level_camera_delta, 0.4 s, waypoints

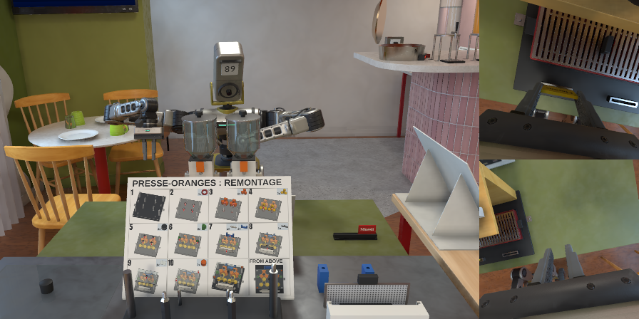R -373 540 1679, -1 96 -30, -100 0 3, 22. L 7 693 1673, -1 97 -26, -100 0 3, 59. Base. Camera 762, -1 31 95, 100 2 0

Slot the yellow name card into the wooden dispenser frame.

R500501500499500500500 L504506504499501501490 B500500500
